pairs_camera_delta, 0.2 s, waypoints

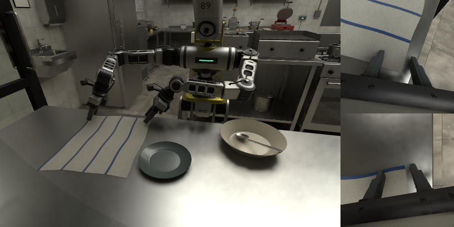R -375 6 902, -44 79 43, 4 -46 89, 52. L -107 18 874, -64 69 34, -1 -46 89, 52. Camera 453, -1 -88 -48

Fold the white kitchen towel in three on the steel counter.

R: position x=+0 y=+6 z=+2 rotation rx=+0.2 ry=+0.3 rz=-0.6 grip=-10 | L: position x=+1 y=+6 z=+1 rotation rx=+0.2 ry=+0.3 rz=-0.6 grip=-10
